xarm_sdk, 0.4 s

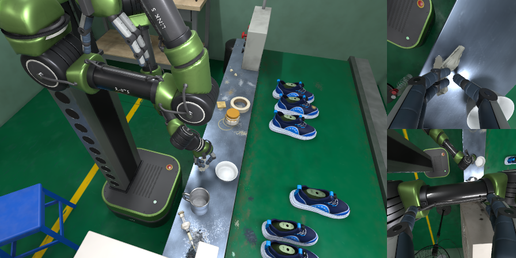R 262 -217 1399, 0 0 -100, 100 0 0, 126, tips 0 -75 146, 12 74 147, -12 74 147. L 455 -64 768, 11 6 -99, 90 42 13, 5, tips 0 11 145, 12 -10 147, -12 -10 147. Camera 573 -612 1680, -19 61 -77, 96 29 -1
right.set_servo_cartesian([262.2, -217.4, 1399.0, -179.9, 0.0, 90.0])
right.set_gripper_position(850)
right.move_thumb(0.0, -74.8, 145.6)
right.move_index(11.5, 73.6, 146.7)
right.move_middle(-11.5, 73.6, 146.7)
left.set_servo_cartesian([455.1, -64.1, 768.5, 172.8, -0.2, 115.3])
left.set_gripper_position(30)
left.move_thumb(0.0, 11.3, 145.4)
left.move_index(11.5, -10.3, 146.8)
left.move_middle(-11.5, -10.4, 147.0)

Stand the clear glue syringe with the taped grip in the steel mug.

right.set_servo_cartesian([262.4, -217.5, 1399.0, -180.0, 0.0, 90.0])
left.set_servo_cartesian([456.8, -73.9, 766.8, 172.8, -0.2, 115.3])
left.set_gripper_position(47)
left.move_thumb(0.0, 11.3, 145.8)
left.move_index(11.5, -13.7, 147.6)
left.move_middle(-11.5, -12.2, 147.4)
